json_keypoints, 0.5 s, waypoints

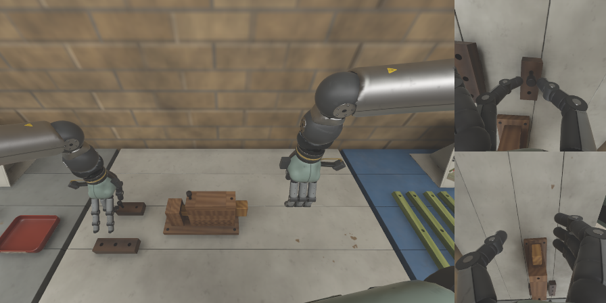R 402 -254 203, 0 0 -100, -98 17 0, 72, tips 0 -46 145, 23 44 146, 0 44 147, -23 44 147. L 530 307 71, 0 0 -100, 99 -17 0, 20, tips 0 19 145, 23 -102 129, 0 -19 147, -23 -102 129. Base. Camera 134 -14 681, 68 -12 -73, -17 -99 0
{"right": {"points": [401.7, -253.4, 322.6, 446.9, -261.7, 202.7, 356.6, -245.8, 202.6], "thumb": [0.0, -45.6, 144.7], "index": [23.0, 43.8, 146.4], "middle": [0.0, 43.7, 146.9], "ring": [-23.0, 43.9, 146.6]}, "left": {"points": [530.5, 307.0, 190.9, 550.1, 304.0, 70.9, 510.4, 310.8, 71.0], "thumb": [0.0, 19.1, 145.2], "index": [23.0, -102.5, 129.3], "middle": [0.0, -18.8, 146.7], "ring": [-23.0, -102.4, 129.1]}, "base": [0.0, 0.0, 0.000]}

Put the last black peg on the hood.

{"right": {"points": [401.7, -253.6, 322.6, 447.2, -261.8, 202.7, 356.3, -245.8, 202.6], "thumb": [0.0, -46.5, 144.5], "index": [23.0, 43.8, 146.3], "middle": [0.0, 44.5, 146.7], "ring": [-23.0, 44.4, 146.6]}, "left": {"points": [530.8, 307.0, 185.0, 540.5, 305.6, 65.0, 520.8, 309.0, 65.1], "thumb": [0.0, 6.2, 141.5], "index": [23.0, -101.7, 129.5], "middle": [0.0, -0.4, 141.3], "ring": [-23.0, -99.4, 131.1]}, "base": [0.1, -0.1, 0.000]}
